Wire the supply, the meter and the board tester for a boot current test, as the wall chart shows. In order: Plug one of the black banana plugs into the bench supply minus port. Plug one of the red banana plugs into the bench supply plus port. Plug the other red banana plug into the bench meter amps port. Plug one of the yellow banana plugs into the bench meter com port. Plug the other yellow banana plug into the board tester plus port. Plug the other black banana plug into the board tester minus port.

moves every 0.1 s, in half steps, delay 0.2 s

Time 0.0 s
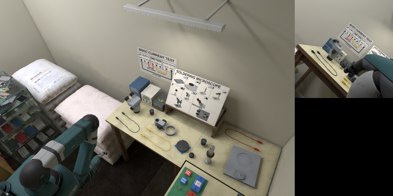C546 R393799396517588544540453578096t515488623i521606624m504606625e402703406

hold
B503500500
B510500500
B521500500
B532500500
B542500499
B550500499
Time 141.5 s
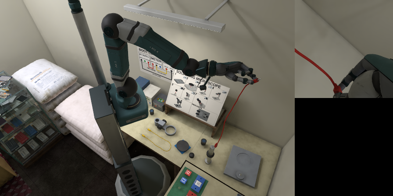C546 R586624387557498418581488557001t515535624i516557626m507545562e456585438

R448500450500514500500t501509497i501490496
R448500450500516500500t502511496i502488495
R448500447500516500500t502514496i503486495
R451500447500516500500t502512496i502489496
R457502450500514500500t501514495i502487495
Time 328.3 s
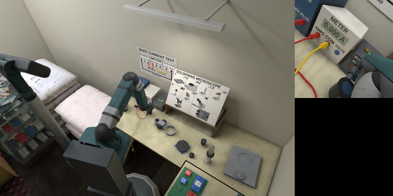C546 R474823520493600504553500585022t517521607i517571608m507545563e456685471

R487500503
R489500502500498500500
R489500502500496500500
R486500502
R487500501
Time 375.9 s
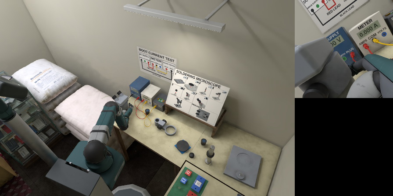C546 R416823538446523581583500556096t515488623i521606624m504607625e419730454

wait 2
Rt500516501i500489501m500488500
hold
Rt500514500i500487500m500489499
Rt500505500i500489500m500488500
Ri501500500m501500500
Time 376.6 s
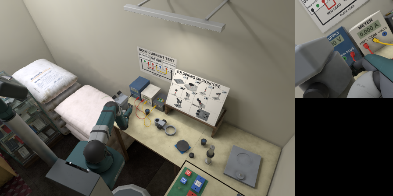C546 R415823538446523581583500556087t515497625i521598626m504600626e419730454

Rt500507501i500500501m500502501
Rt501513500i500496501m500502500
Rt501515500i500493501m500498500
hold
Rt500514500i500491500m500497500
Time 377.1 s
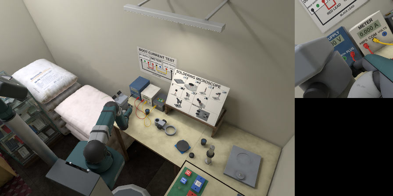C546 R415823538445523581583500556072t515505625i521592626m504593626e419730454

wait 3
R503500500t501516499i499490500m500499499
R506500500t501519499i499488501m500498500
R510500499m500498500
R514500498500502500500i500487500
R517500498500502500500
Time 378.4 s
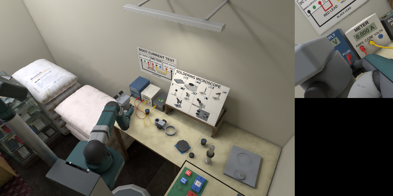C546 R419823538447523582584501554068t515507625i522592626m504588625e421729454

R519500497500504500500
R517500495
R517500495
R517500495502502499500
R517500495500504500500
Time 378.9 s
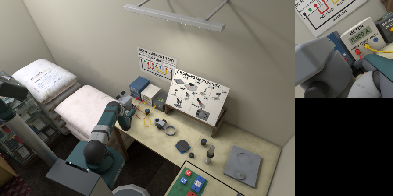C546 R424823537450523583586501552068t515506625i522592625m504588625e423729454

R519500494
R519498494500504500500t501521498i499486500m500497500
R517500495
R517500495502502499500
R517500495502504499500
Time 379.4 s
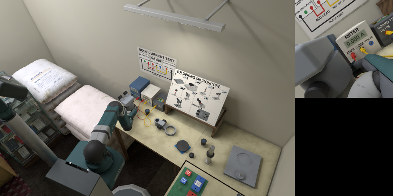C546 R428823536452523585587501549067t515507625i521592625m504587625e425729453

R517500495
R517500495500504500500
R519500494
R519498494500504500500
R516498497
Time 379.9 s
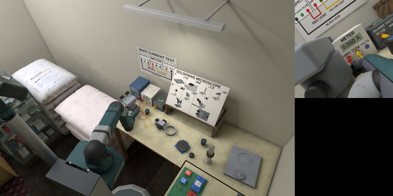C546 R432823535454523586588500547067t516507625i521592625m504587625e427729453

R511500498
R510500499500502500500
R509500498
hold
hold
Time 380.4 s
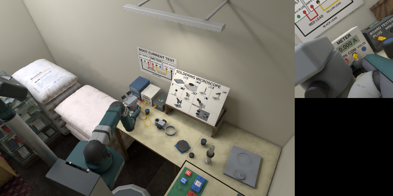C546 R435823534456523587589500545067t515507624i521592625m504587625e429729453

hold
Rt501518499i500487501
Rt500506501i500495501m500504500
Rt500493501i500504501m500510500
Rt500488500i500507500m500511500
Rt500488499i500507499m500510499
Rt500493499m500507499
Rt500498499i500501499
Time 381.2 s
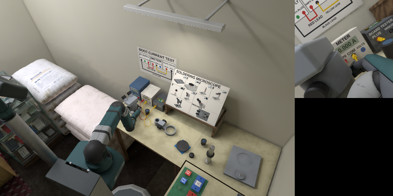C546 R436823534456523587589500545080t515500625i521596626m504595626e429729453

hold
hold
Rm501500500
hold
R505500496m500499500
R508498488500502500500
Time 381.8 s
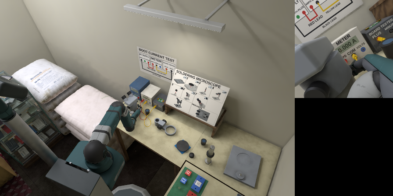C546 R436823534456523587589500545091t515494624i521599625m504601625e429729453

R511496477m500499500
R514494467500504500500i500500501
R518492457500504500500m500499501
R525488449496506498500
R519480446492504494500
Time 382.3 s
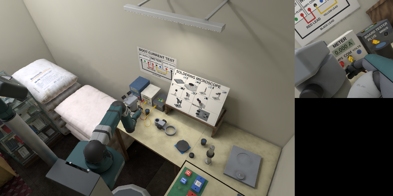C546 R438823530458523588590500544090t515494624i521600625m505600625e431727453

R502470448487500488500
R489464454483494480500
R483464462482492479500
R481466469482490479500m500500499
R479468470482490476500
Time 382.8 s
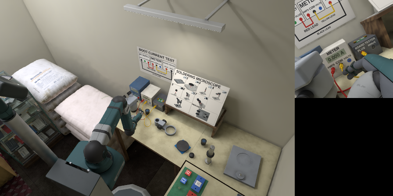C546 R441817516461534586590496542090t515494624i521599626m505599626e434715453

R478472472482488476500
R476476473483488478500
R476482476486486478500
R475490477487486476500
R474494480487484476500
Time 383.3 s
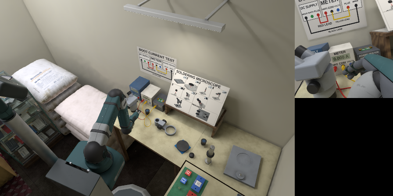C546 R436810508463555575584486552090t515494624i521599626m505599625e432699452

R473496481486484478500
R471494482489484478500
R470494484489482478500
R468494488489482478500
R467496489489482478500
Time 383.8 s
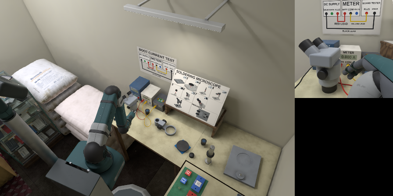C546 R430809502467571562572476565090t515494624i521599626m505599625e429692451

R465498491490480479500
R465498491492480478500
R467498492492480478500
R467498492492480478500
R465496493493480480500
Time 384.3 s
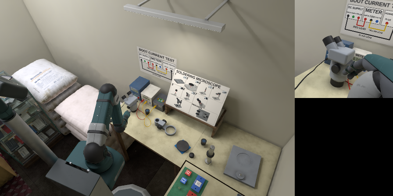C546 R423808498472581551556470577090t515494624i521599626m505599625e424687450

R464496495494478478500
R465498496494478478500
R466498495496478480500
R468498494496480480500
R468498494497478479500
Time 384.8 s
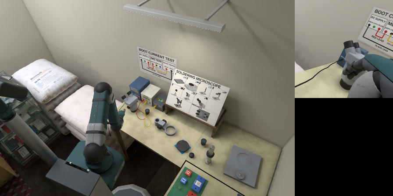C546 R413808496482590540532466589090t515494624i521599626m505599625e417683449

R468500494497478479500
R468500494499478480500
R471500494500478479500
R472498495500478479500
R473500494500480479500
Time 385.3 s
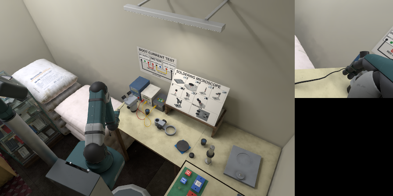C546 R407808494491593536509465593090t515494624i521599626m505599625e412681448

R472502492503480479500
R471504491504478480500
R471506491504478480500
R474510491506478479500
R475512493506478479500
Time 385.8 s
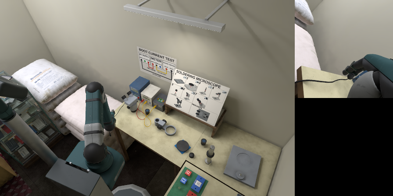C546 R400808493503593536484464592090t515494624i521599626m505599625e406681448

R472512492506480479500
R474512491507480481500
R474514491508480479500
R475516493508480479500
R475516493510480478500
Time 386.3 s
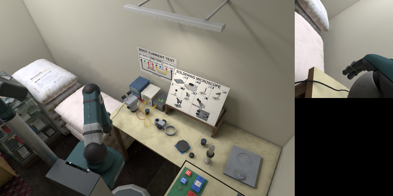C546 R393811491514589543458466584090t515494624i521599626m505599625e400684449

R476518494510480478500
R476520494511480480500
R476522494511482480500
R478524496511482480500
R479526497511482480500
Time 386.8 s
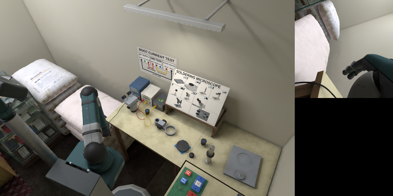C546 R387815490522581554437469572090t515494624i521599626m505599625e395691450

R480528499513482478500
R482528500513482478500
R481528503514484480500
R483530505514484480500
R483536505514484477500
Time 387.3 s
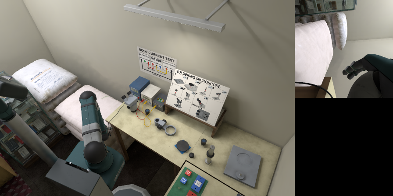C546 R382822490527570567421476557090t515494624i521599626m505599625e390701451

R484544506514484477500
R485552508516486478500
R487558506515488481500
R487564506515488481500
R485566508514488483500
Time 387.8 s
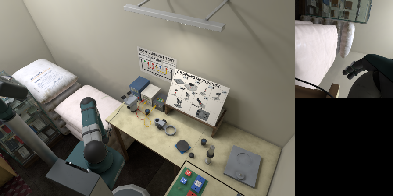C546 R378832492530554579411487543090t515494624i521599626m505599625e386716451

R487562506512490484500
R490552504511492485500
R493540501509494489500
R494528500505496493500
R497518500503498497500
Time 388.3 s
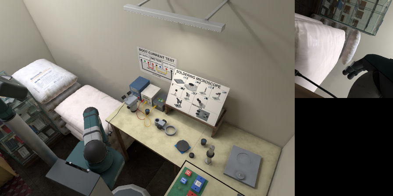C546 R375847494530539587406497533090t515494624i521599626m505599625e385736448

R497508500502498499500
hold
hold
hold
hold
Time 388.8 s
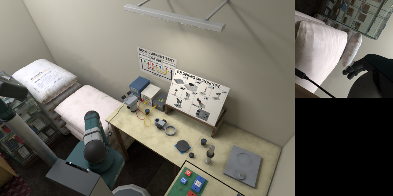C546 R374851494529535589405499531090t515494624i521599626m505599625e385741446

hold
hold
R499500498
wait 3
Rm500499500
Rt500499500i498502499m499488500
Rt500496500i496504499m500460485
Rt500494499i495506498m501449461
Ri496504499m502463454
Rm501485468
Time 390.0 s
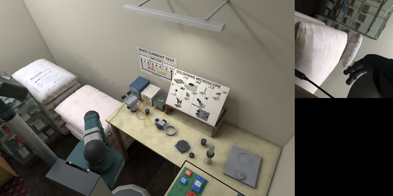C546 R374851494529535589405499531080t515491624i518603625m504569617e384741446

hold
Rm501499495
hold
hold
R501504502t500515501i500487501
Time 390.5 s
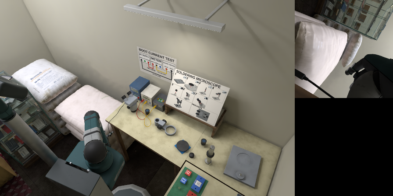C546 R374851494529535589405499531070t515488623i516604624m506544575e384741446

R503510503t500517499
R504518505502500499500t500515496i500488498
R502524506t500510491i500489488
R501530507t500511485i500488483
R501534507502500499500t501511487i501490486
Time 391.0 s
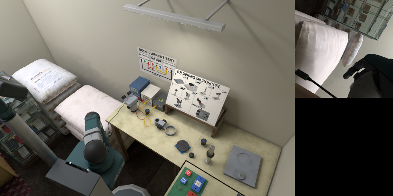C546 R374854495529534589405499531045t515506621i516589624m507544574e385743446

R501536507t501509493i501494495
R501536507t500501499i500499500m500500499
R502536509503500500500t500503499i500496499m499500500
R502536509t500502498i500497498
R501536507502500499500t500505498i501495498m500500497
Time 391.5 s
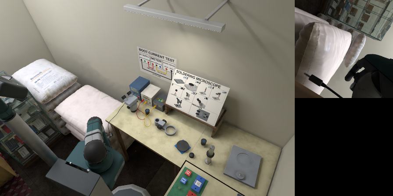C546 R375863497530533590405500532026t516518608i516576609m507544574e387753442

R501534507t500499499i500499499m501500500
R502530506502500499500t500501499i500497499m500500499
R501526504t500498500i500500501m500500502
R500518503t500501500i500498500m500500499
R500512503500500500500i500502501m500500501
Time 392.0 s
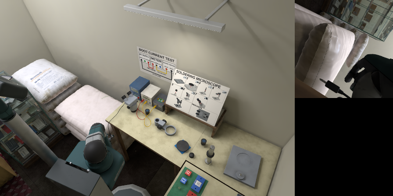C546 R375872500531530590405500532021t516521606i517571607m506544573e390763437

R500508500
hold
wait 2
R500500503
hold
R503500503497502500500
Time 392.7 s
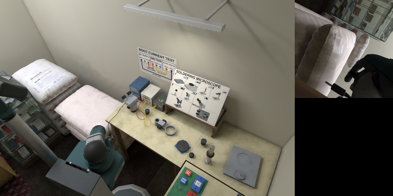C546 R375874500531530590405500532021t516522606i517572608m506543574e391767434

R504500505
R504500507
R502502506497502500500
R502500506
R502500506498502501500
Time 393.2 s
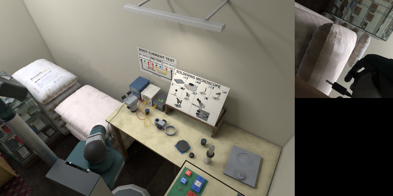C546 R376875501532531590406500533021t516522606i517572608m506543574e391766435

R501500504498502501500
hold
hold
hold
hold
